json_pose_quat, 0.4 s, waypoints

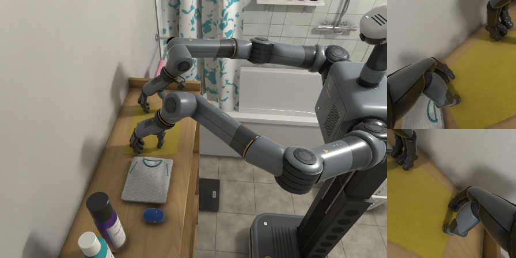R 759 8 17, 0 0 -100, 98 19 0, 42, tips 17 18 123, 26 77 125, 6 77 124, -15 77 121. L 741 191 17, 1 1 -100, -100 -2 -1, 43, tips 17 -18 124, 26 -77 125, 6 -77 125, -15 -77 121. Camera 534 798 724, 7 -70 -71, -100 -10 0
{"right": {"position": [0.759, 0.008, 0.017], "rotation": [0.001, 0.635, 0.773, 0.001], "gripper": 0.042, "thumb": [0.017, 0.018, 0.123], "index": [0.026, 0.077, 0.125], "middle": [0.006, 0.077, 0.124], "ring": [-0.015, 0.077, 0.121]}, "left": {"position": [0.741, 0.191, 0.017], "rotation": [0.006, -0.713, 0.702, 0.000], "gripper": 0.043, "thumb": [0.017, -0.018, 0.124], "index": [0.026, -0.077, 0.125], "middle": [0.006, -0.077, 0.125], "ring": [-0.015, -0.077, 0.121]}}

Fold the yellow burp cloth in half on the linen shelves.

{"right": {"position": [0.761, 0.008, 0.010], "gripper": 0.018, "thumb": [0.019, 0.039, 0.119], "index": [0.025, 0.065, 0.123], "middle": [0.006, 0.071, 0.123], "ring": [-0.014, 0.071, 0.121]}, "left": {"position": [0.743, 0.191, 0.010], "rotation": [0.006, -0.713, 0.701, 0.002], "gripper": 0.019, "thumb": [0.018, -0.037, 0.120], "index": [0.025, -0.065, 0.123], "middle": [0.006, -0.071, 0.124], "ring": [-0.015, -0.070, 0.121]}}
